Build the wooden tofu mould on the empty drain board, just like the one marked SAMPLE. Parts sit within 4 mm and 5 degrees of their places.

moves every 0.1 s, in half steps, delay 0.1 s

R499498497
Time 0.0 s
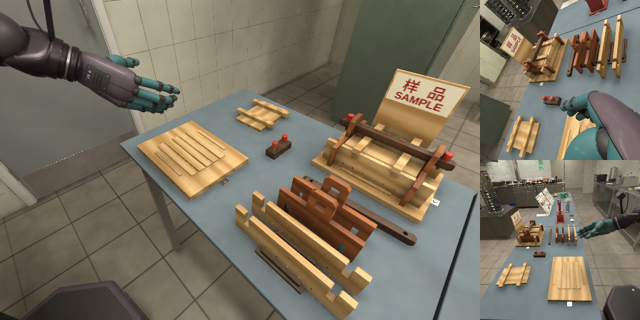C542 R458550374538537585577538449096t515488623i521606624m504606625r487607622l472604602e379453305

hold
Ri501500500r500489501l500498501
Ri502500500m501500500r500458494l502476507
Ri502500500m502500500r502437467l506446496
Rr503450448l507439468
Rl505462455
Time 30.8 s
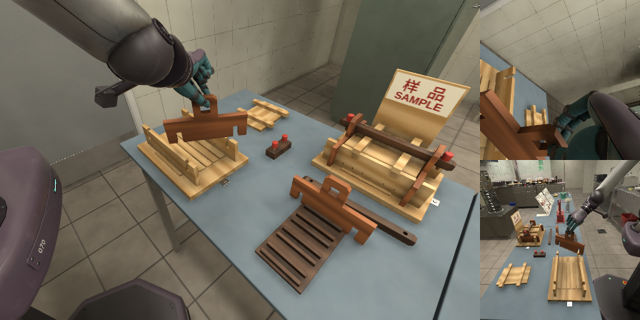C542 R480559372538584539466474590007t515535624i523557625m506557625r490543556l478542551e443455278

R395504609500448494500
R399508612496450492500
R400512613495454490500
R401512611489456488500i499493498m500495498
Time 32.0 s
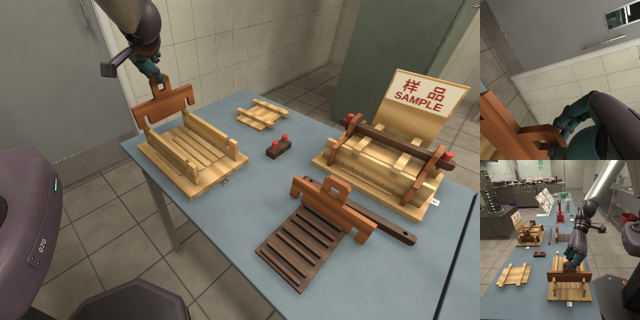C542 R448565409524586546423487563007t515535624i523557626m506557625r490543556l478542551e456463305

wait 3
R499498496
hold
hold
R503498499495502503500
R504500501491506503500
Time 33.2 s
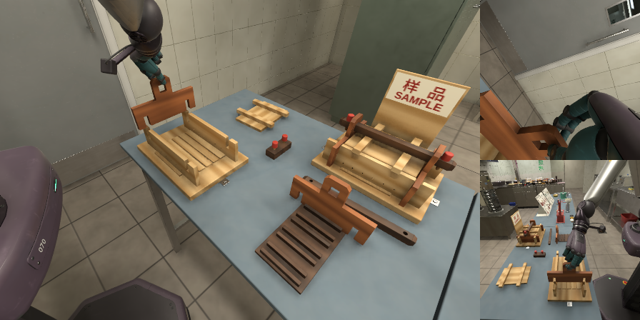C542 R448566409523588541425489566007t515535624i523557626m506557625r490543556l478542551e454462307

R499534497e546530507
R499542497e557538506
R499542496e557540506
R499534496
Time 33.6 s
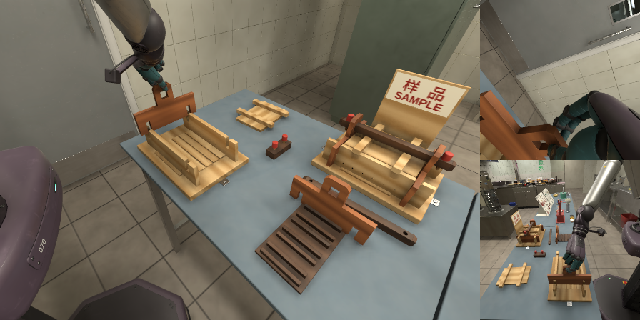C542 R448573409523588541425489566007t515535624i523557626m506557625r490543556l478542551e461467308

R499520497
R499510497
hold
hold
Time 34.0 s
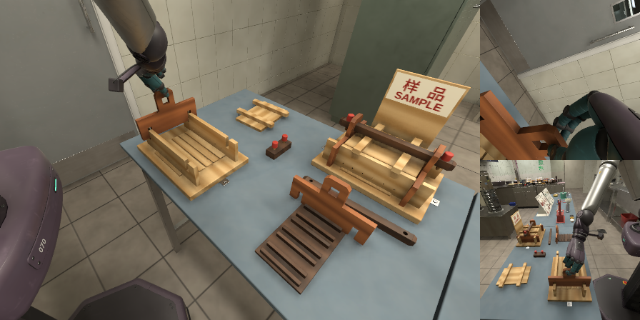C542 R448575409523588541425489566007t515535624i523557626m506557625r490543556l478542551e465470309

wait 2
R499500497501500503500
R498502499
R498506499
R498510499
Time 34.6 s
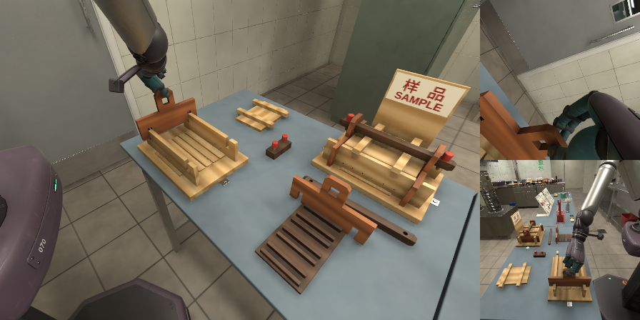C542 R448576409523588542425488566007t515535624i523557626m506557625r490543556l478542551e466471309

R499512497
R499514497
R499514497
R499514497
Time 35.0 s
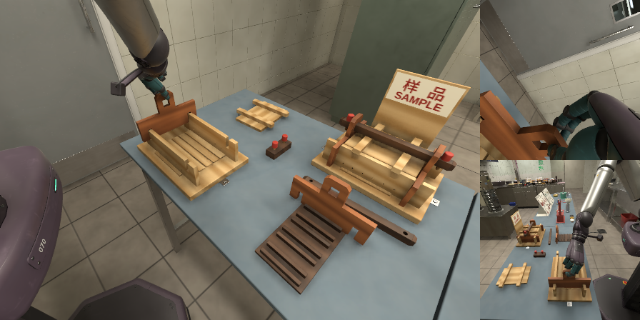C542 R448578409522588542425488566007t515535624i523557626m506557625r490543556l478542551e469474309

R499514497
R499514497
R499514497
R497514497
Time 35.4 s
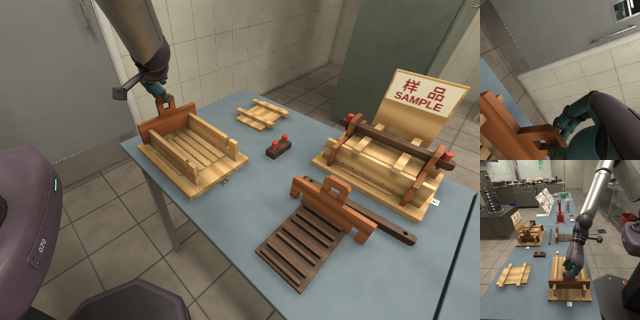C542 R448580409522588542426488566007t515535624i523557626m506557625r490543556l478542551e473477309

R499514497
R499514497
R499514497
R499512497
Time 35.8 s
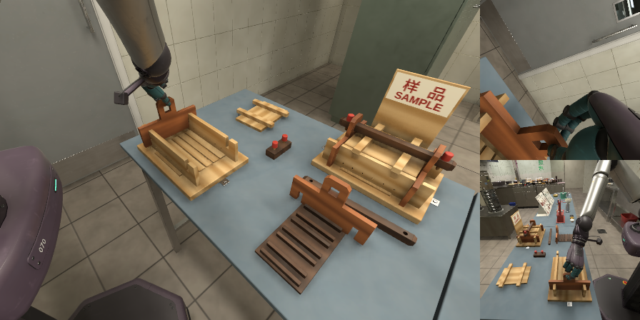C542 R448583410522588542425488566007t515535624i523557626m506557625r490543556l478542551e476480309

R499514497
R499514497
R499514497
hold
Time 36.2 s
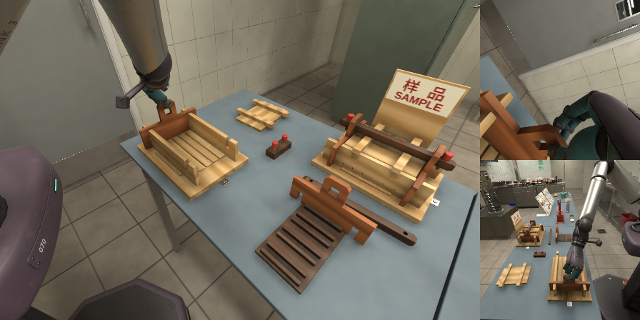C542 R448585410522588542425488566007t515535624i523557626m506557625r490543556l478542551e480485308

hold
hold
hold
hold
hold
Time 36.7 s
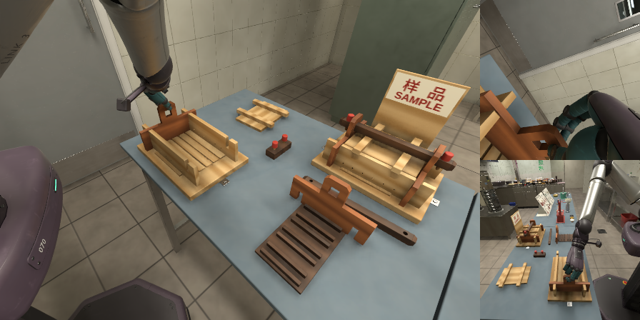C542 R448586410522588542425488566009t515534625i524558626m506558626r490543556l478542551e481486308

Rt500508498i500496499m500498500
Rt501500500i500499500m500499500
R499496497t500498500i500502500m500502500
R499492497t500496500i500504500m500504500
R499474497t500490500i500511500m500511500r500499502l500499501
R501452496t500489500i500513500m500512500r500497503l501498505
R507428490499502502500t500492500i500509500r500498506l500499503
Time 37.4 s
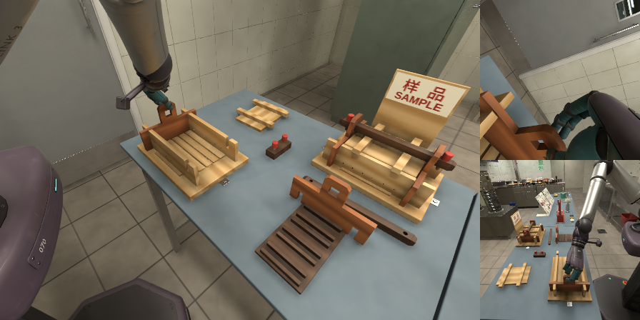C542 R448584409522588542425488566027t515525625i524568626m506568625r490542558l478541553e476481309

R518414483501504504500t500498500i500503500m500503500r500499504l501498503
R540414469501506511500l501498503e405414467
R562426453503510516500i500499500m500499500r500500502e436442450
R585450437502516520500r500500502l500500502e470466444
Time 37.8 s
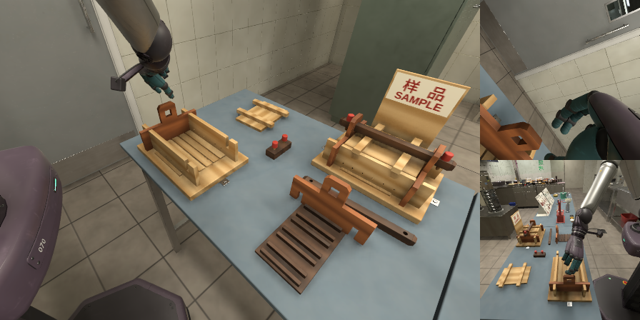C542 R453571406520589542428484567033t515523625i524571626m506571625r490540562l479538557e461466305

R602474426502520520500t500501500i500499500m500499500r500500502l500500502
R610492420500526519500r500500502
R613504417500532515500t500502500i500499500m500499500r500500502l500500501
R614508415499538510500r500500502l500501501
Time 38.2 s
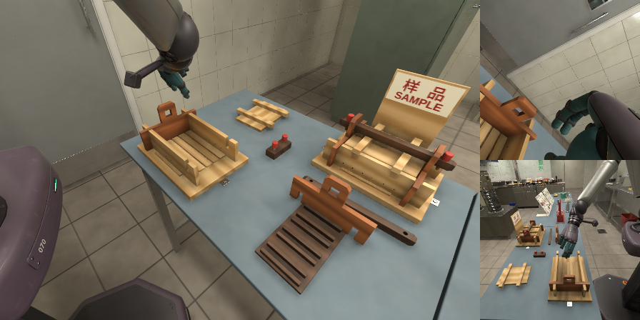C542 R469568395516590540439477576031t515524625i524570626m506570625r490540565l478538559e460464297

R614510415496544505500i500499500m500499500
R614512415496546501500e498498453
R613512417496548499500i500499500m500499500
R613512417495550496500
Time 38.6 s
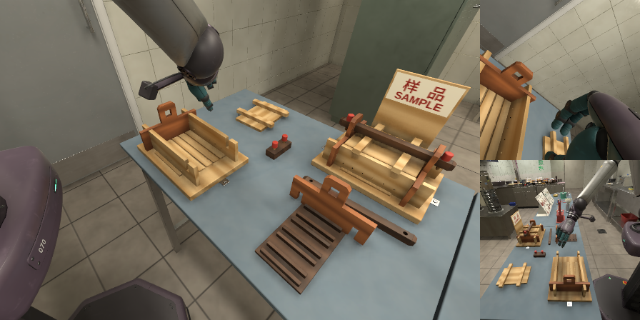C542 R490570380524591533462478590028t515525625i524569626m506568625r490540566l478539560e460463290

R613512417495552496500t500501500
R613512417496552494500
R611512418496552494500
R608512419496552492500
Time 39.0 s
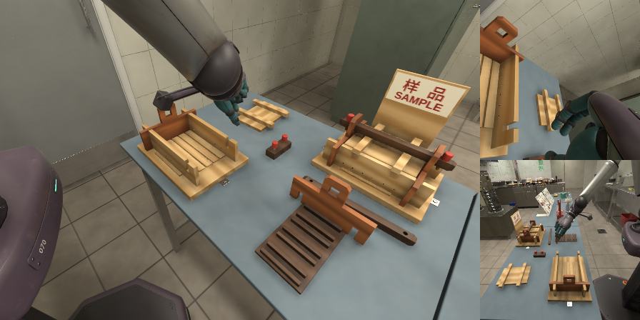C542 R505572369533591524484480597027t515526625i524568626m506568625r490540566l478539560e460463284

R607510421496554492500i500499500
R605512422496554492500
R604512424497552491500
R602512426497552491500
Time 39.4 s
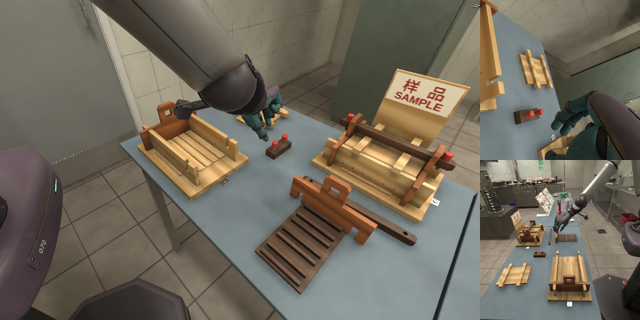C542 R522574357541590512512482598027t515526625i524567626m506568625r490540566l478539560e461464282

R601510428497552489500
R601508428497552489500
R603508428497552489500
R603506428498552487500
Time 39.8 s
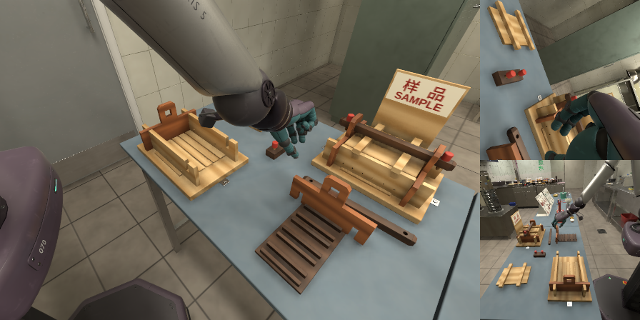C542 R538576345547588499537482591027t515526625i524567626m506568625r490540566l478539560e462464291

R600508431500552487500
R587504440500544487500
R568502453499536489500
R544500468
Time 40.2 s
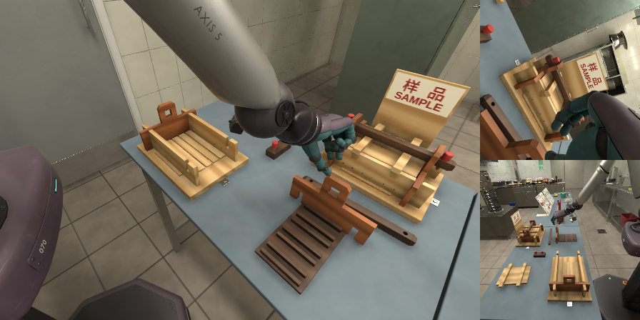C542 R553578335549586486557479579027t515526625i524567626m506568625r490540566l478539560e463467301

R522500484499512496500
hold
hold
hold
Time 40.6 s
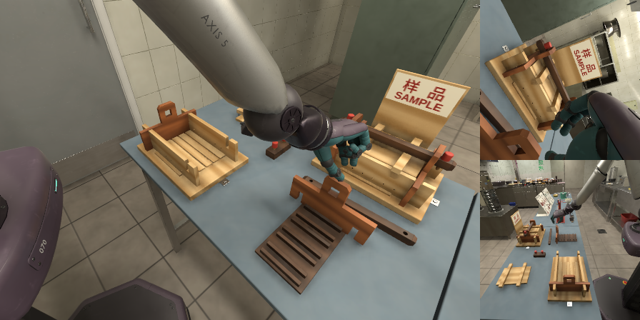C542 R556578333550585484561479576027t515526625i524567626m506568625r490540566l478539560e464468304

hold
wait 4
R496522499
R495544496t500506500i500494500m500495500
R495562496
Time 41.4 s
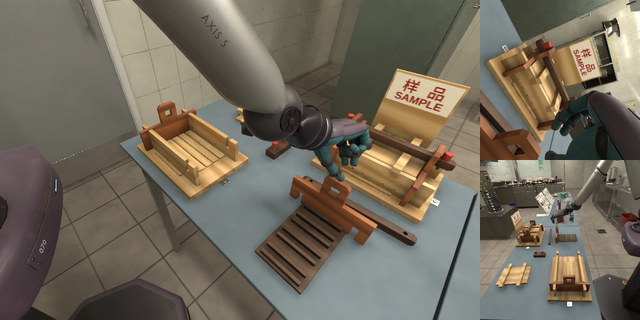C542 R556579333550585484561478576026t515526625i524567626m506568625r490540566l478539560e465469305

R497560497t500506500i500493500m500495500
R498544499t500506500i500493500m500495500
R500526500t500505500i500493500m500495500
R500514500t500506500i500493500m500495500
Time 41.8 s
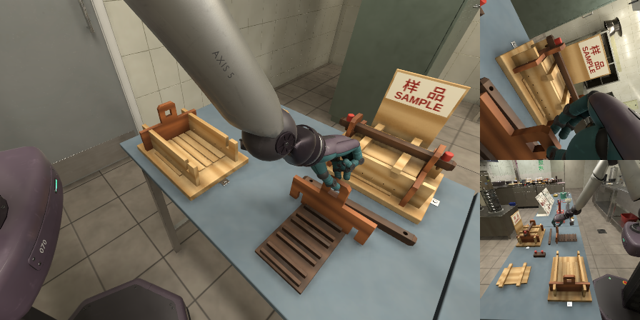C542 R555588333550585484561479576010t515534625i524558627m506560626r490540566l478539560e470474308

R502508501t500501499i500498499m500495500
R500506500t501505498i499494498m500499499
Rt501511497i498492497m500497498r500500499l501500499
Rt502517495i498490497m500495497r500500497l501500497
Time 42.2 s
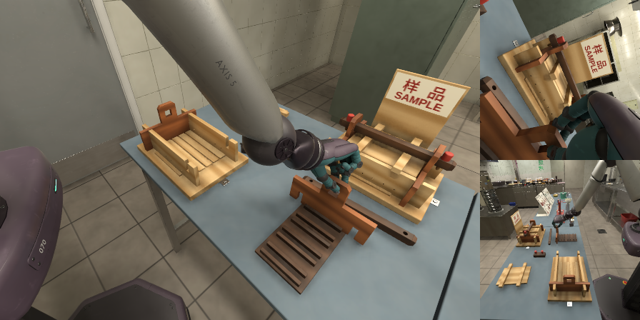C542 R556589333550585484561478576009t514534625i524557626m506558626r490540566l478539560e470475308

Rt503518494m500494497
Rt503516495i498489496r500500497l501500497
Rm499493497r500500497l501500498
R498498499l500500498
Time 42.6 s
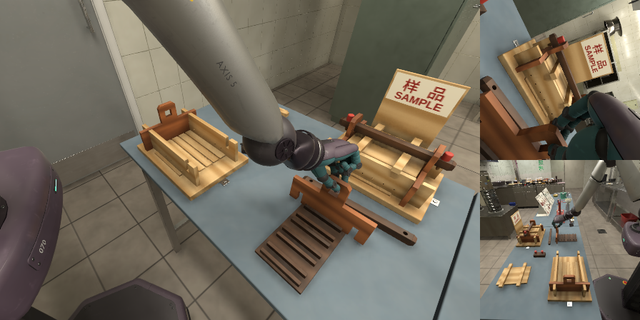C542 R556589333550585484561478576007t514535625i525557627m507558625r490540562l479539556e470475308

R494480500500498500500i497489496r500500497l500500498
R486458504500494500500
R468436515498482499500m500494497r500501497l500501498
R448428525498470499500
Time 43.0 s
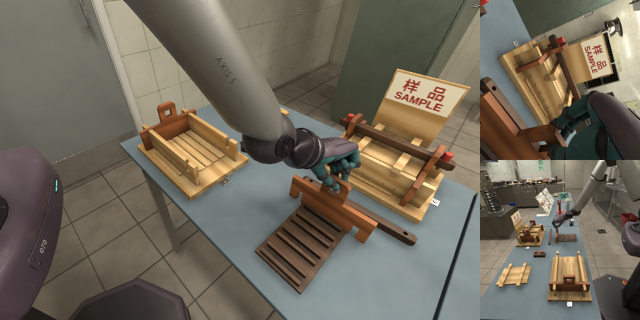C542 R555586334551585484560479577007t515535625i525557626m506558625r490540559l479539554e467471306

R431430532498458499500
R421438536498452499500r499501498l500501498
R418444539498450499500
R416450540496450499500
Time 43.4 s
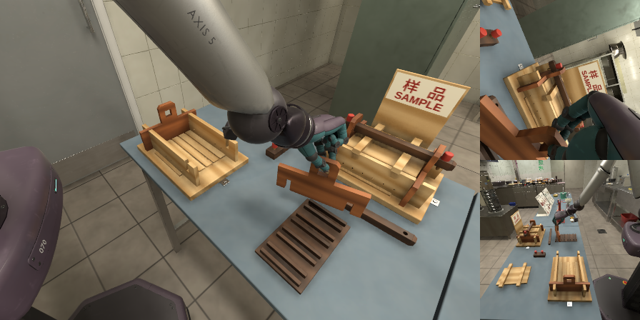C542 R545576339553584494542480588007t514535625i525556626m507558625r490541557l478541552e460464295

R416456540496450499500r500502499l500501499
R416460540496448501500
R418464541497448501500
R418466541497448501500
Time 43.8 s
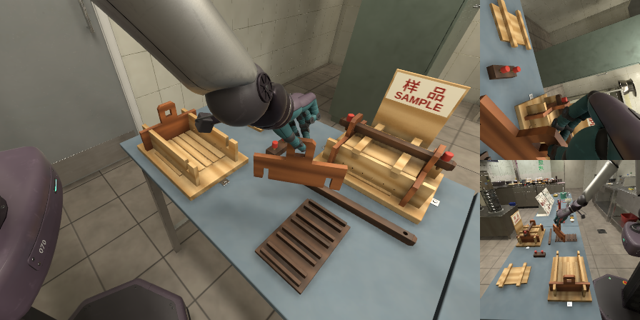C542 R531568347554584508514482597007t514535625i525556626m507558625r490543556l478542550e455460286

R418472541497448501500
R416476540497450501500t504517494
R416480540497450501500
R418484541497450501500
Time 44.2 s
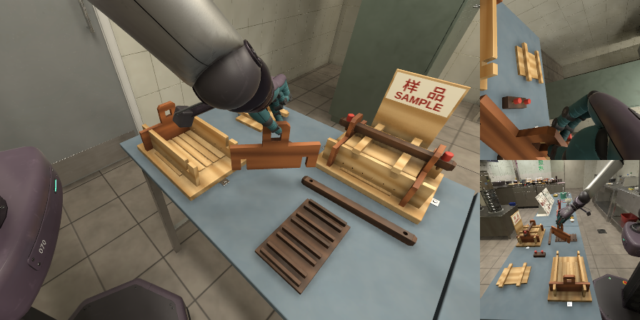C542 R518564354550584521487483598007t514535625i525556626m507558625r490543556l478542550e450458284

R418488541497448501500
R418490541496448501500
R418494541496448501500
R419498541496450499500
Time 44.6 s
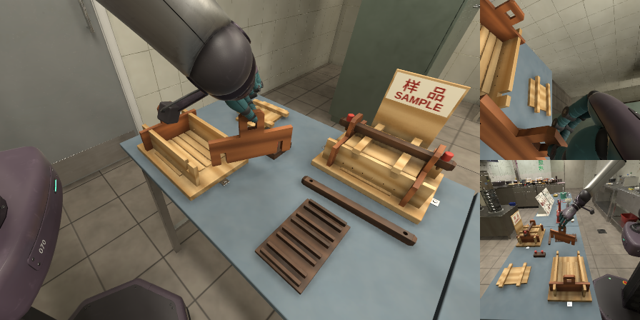C542 R507563360543585531464485592007t515535625i525556626m507558625r490543556l478542550e448457286

R419500541498450499500
R421504542498450499500
R422506540497450501500
R427510537497454501500
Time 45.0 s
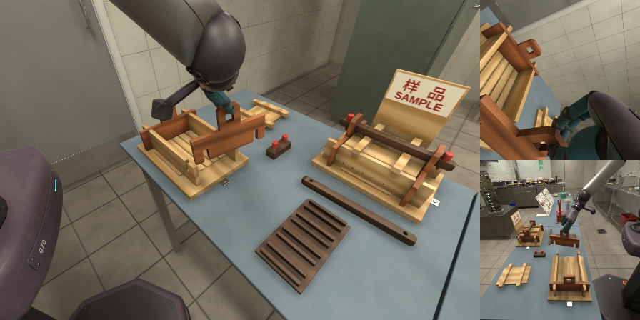C542 R493563368533585541438487578007t515535625i525556626m507558625r490543556l478542550e449457289

R437510532497460501500
R450508524498470499500
R468504515498480499500
hold
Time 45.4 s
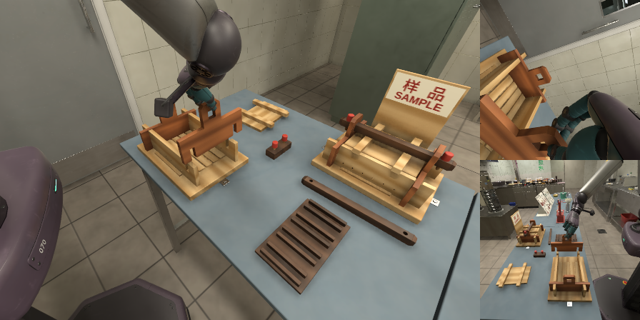C542 R485565373525586545426488566007t515535625i525556626m507558625r490543556l478542550e451459291

hold
hold
hold
R499500497501504503500
R499500497501510504500
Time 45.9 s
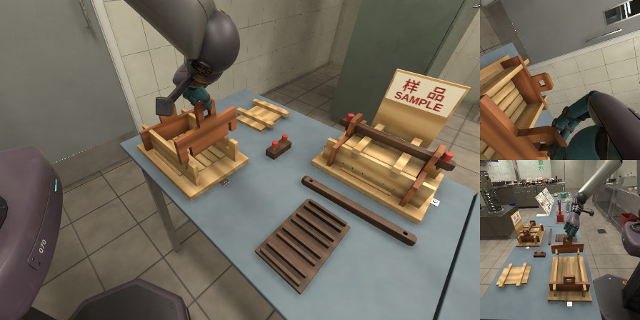C542 R483565374524586545424488564007t515535625i525556626m507558625r490543556l478542550e452459292

R499502497500514506500
R499500497500514506500
R499500497501510504500
hold
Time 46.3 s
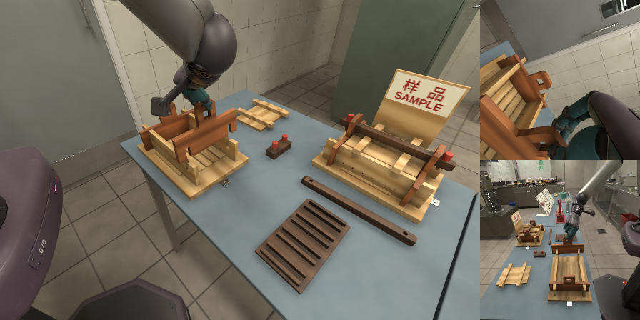C542 R483566373524587543428486568007t515535625i525556626m507558625r490543556l478542550e451459291

hold
hold
Rt505517494
hold
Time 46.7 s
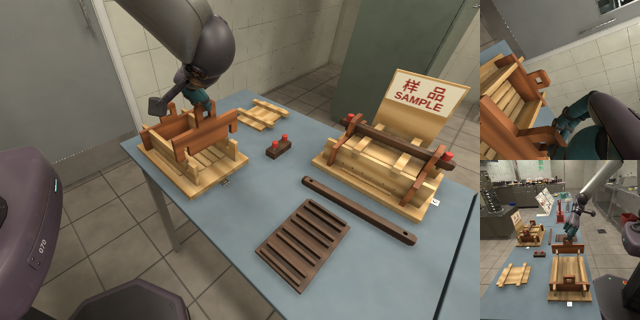C542 R483566373524587543430485570007t515535625i525556626m507558625r490543556l478542550e451459291

hold
R499502497
R499506497497502501500
R499514497
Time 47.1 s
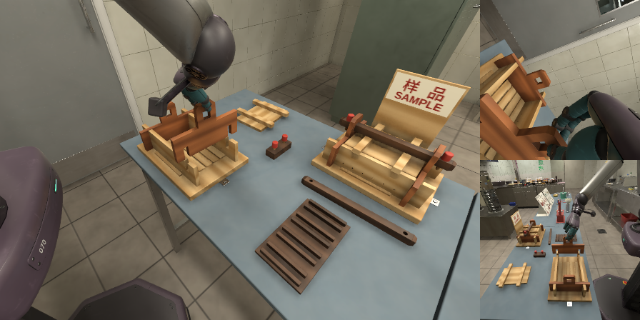C542 R483566373524587543430485570007t515535625i525556626m507558625r490543556l478542550e452459291

R499522497
R499534497500500500500
R497542497
R497542497e540522498
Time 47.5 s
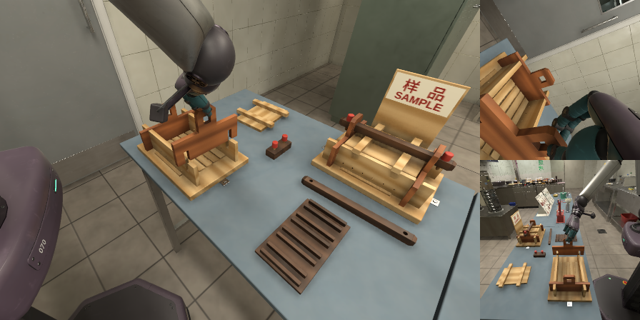C542 R483571373524587542430485570007t515535625i525556626m507557625r490543556l478542550e455461292

R499534497
R499522497
hold
hold
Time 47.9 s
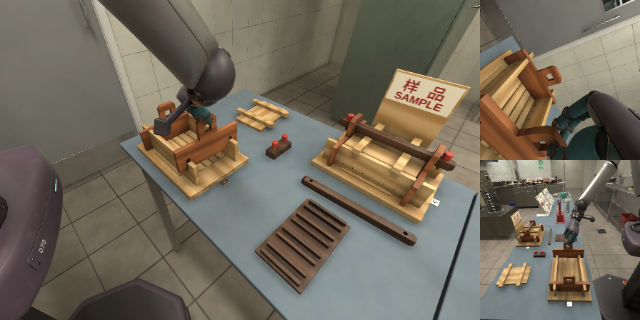C542 R483576373524587542430485570007t515535625i525556626m507557625r490543556l478542550e460463292

hold
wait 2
R501500498498496499500
R501504498
R501508498
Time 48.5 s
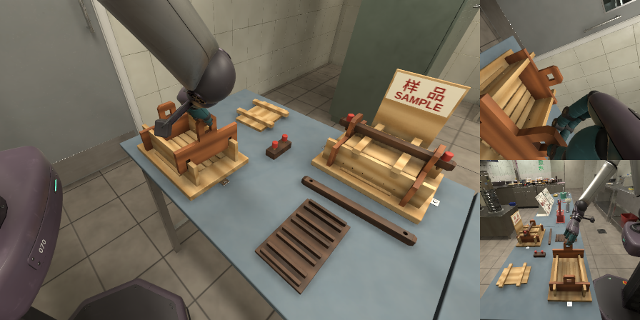C542 R483576373524588542429486569007t515535625i525556626m507557625r490543556l478542550e460463292

R499512497
R499514497
R499514497
R499514497
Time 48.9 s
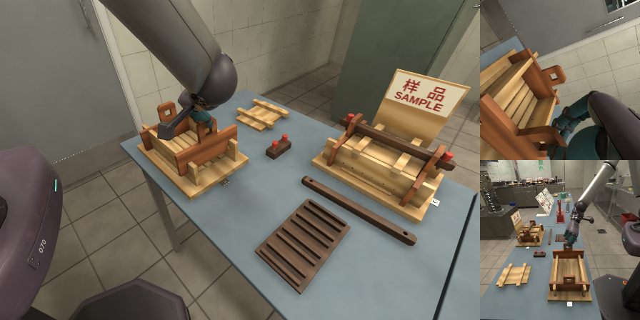C542 R483578373523588542429486569007t515535625i525556626m507557625r490543556l478542550e462465293

R499514497
R498514499
R496514499t504517494m499495498
R496514499
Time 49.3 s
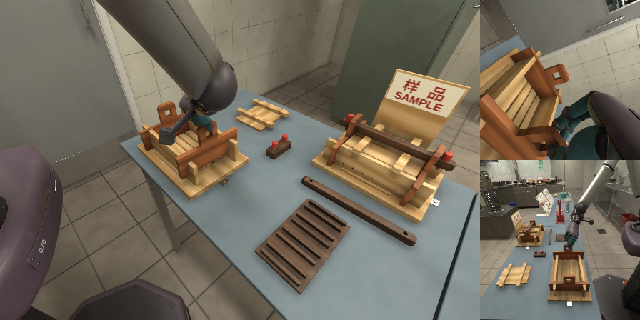C542 R483581373524588542429486569007t515535625i525556626m506558625r490543556l478542550e464466293

R499514497
R499514497
R499514497
R499514497
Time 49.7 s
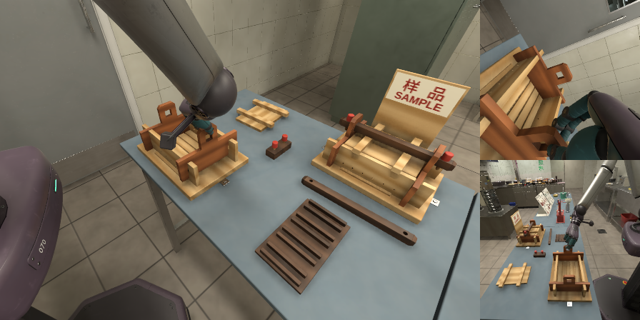C542 R483584373523588542429486569007t515535625i525556626m506558625r490543556l478542550e466468293

R499514497
R499514497
R499514497
hold
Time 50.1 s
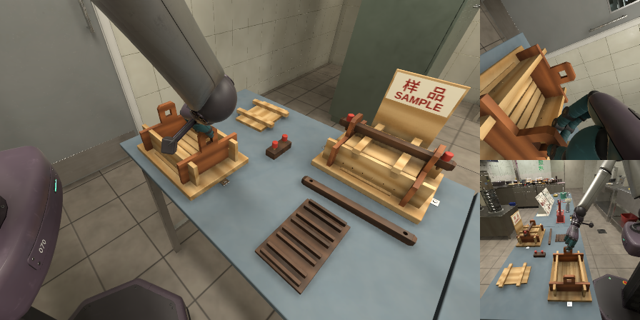C542 R483586373524588542429486569007t515535625i525556626m506558625r490543556l478542550e468469293

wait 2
Rt503517494
Rt503513497i499497499m500497499
Rt502492502i502520501m500508501r500497507l501498502
Rt501461500i502550496m500542499r499504537l503495519
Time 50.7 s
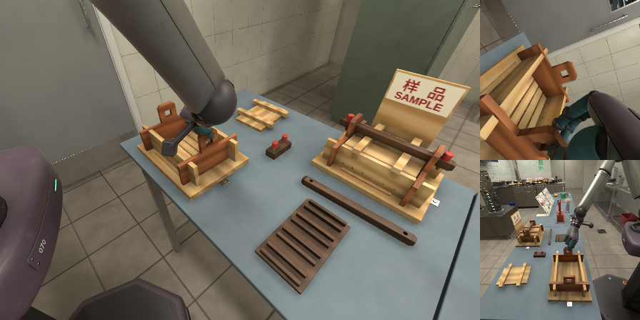C542 R483586373524588542429486569010t515535625i525560627m506560625r490542557l478542551e468470293

Rt501437488i500564485m500562489r496543558l500513547
Rt500443482i498550481m498554485r494584541l493557548
Rt499465482i495523487r497577513l488585515
Ri496510492l491568486
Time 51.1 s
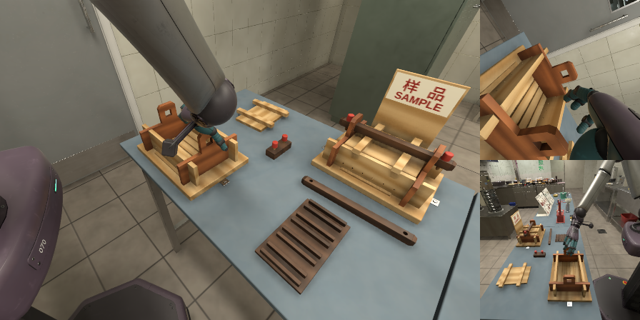C542 R483586373524588542429486569096t514470612i524625611m505623613r485613613l473593605e469470294

Rt501494495m499507495r503513494l497531479
Rt500498497r502509495l500508491
Rt500500499i499501500m500503498r502506497
R502496507500506500500
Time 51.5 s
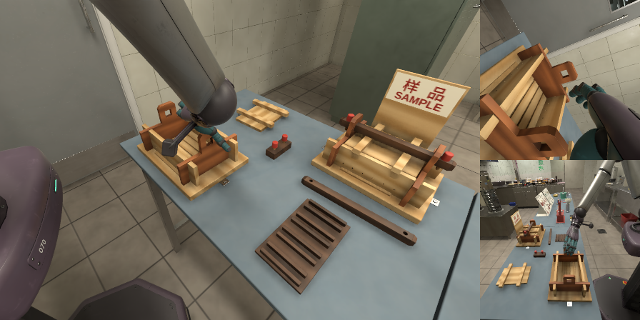C542 R483586373524588542429486569096t515464606i521629607m504630609r487630606l470622587e468470293

R509492518497514501500t500502502i500498502m500498502r500499501l500501499
R516488535495526503500t500502502i500498501m500499501
R524484548492536504500t500500501i500498501m500499501r500498502l501500500
R528484557492544506500t500501500i500498501m500499500r500498502
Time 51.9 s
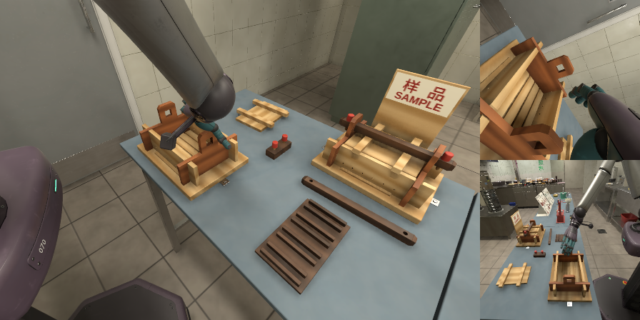C542 R485585377527589537437487576096t515466608i521627609m504628610r488629607l470623586e467469295

R530484562490548505500i500500501m500499501l501498502
R531486567490550505500t500501501i500501500r500498501e494502532
R530490569489550503500t500504503i500499501m500499501r500497502l501498502
R534494570489552503500t500502503i500496503m500497503
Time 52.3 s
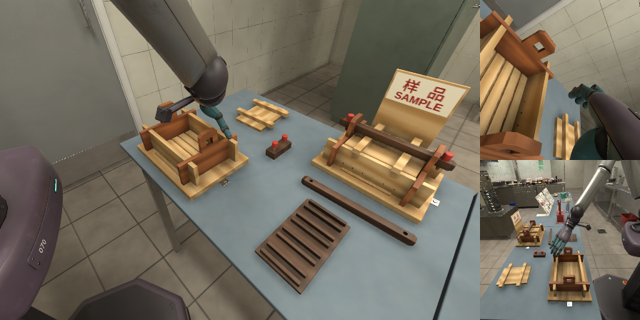C542 R491583387532592524459490591096t515467609i521627610m504627611r488626609l471621588e466469301

R535498568489552503500t500501500i500497502m500499501r500498502l500499501
R535502568489552503500t500498499m500499501l500501500e485510573
R533506565489550501500t500501501m500499500r500499501l500499501e459504602
R533510567487550500500t500503502i500498501m500498501r500499501
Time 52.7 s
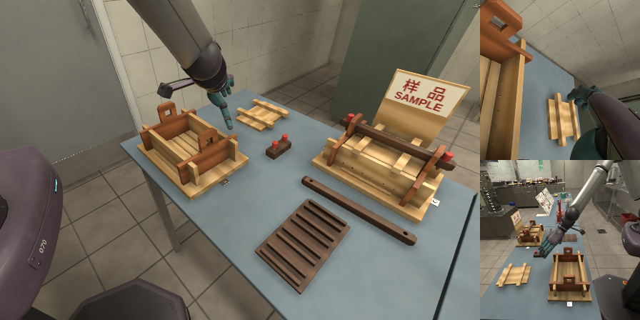C542 R496584397535593509486496599096t515468610i521624612m504625613r488624611l471620589e464470311

R535512568488550498500t500502502i500497502m500497502r500499501
R536516571489550496500i500499500m500499500l500501499
R536520571489550494500t500498499i500501500m500499501r500499501e435534622
R536522571489550494500t500501501m500501500e449548612
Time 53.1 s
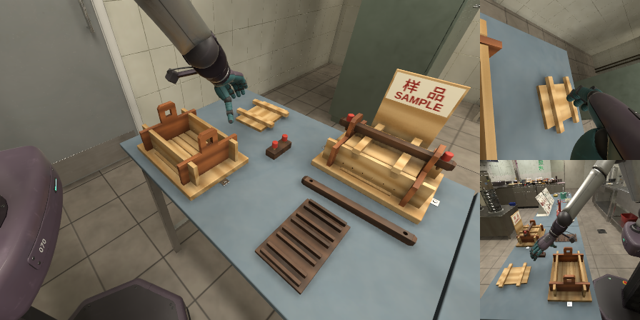C542 R502587408535593493513503599096t515470612i521623612m504623614r488623612l472617592e454473330

R537528569490550493500t500503502i500499501m500499501r500499500e463560602
R539534569492552491500t500503502i500497502m500498502
R537540569495552488500m500498501
R535544566499550483500t500498499i500500501m500499501
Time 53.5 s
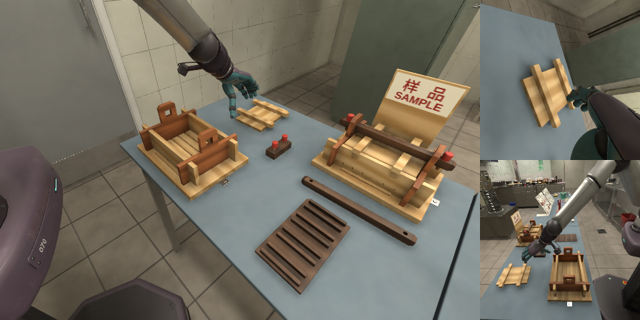C542 R508593418534592478540507591096t515472614i521621614m504622615r488622612l472618592e450483345

R534546564502548480500t500501501i500499500m500499500
R528542555505542478500t499500500i500499500m500500501
R523534545506534481500t500501500i500499500m500501500
R514522530505522485500i500501500m500501500
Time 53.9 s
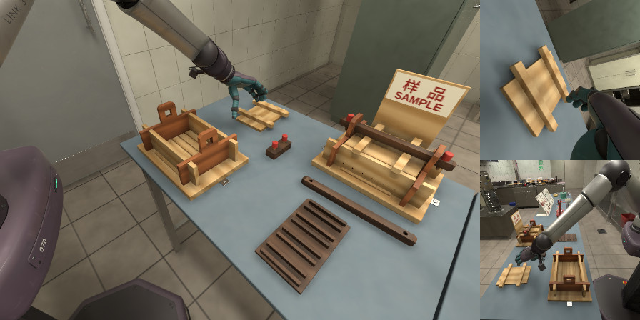C542 R513600428536588471562500578096t515473614i521620614m504622616r488622612l472618592e443497358

R508512515
hold
hold
hold
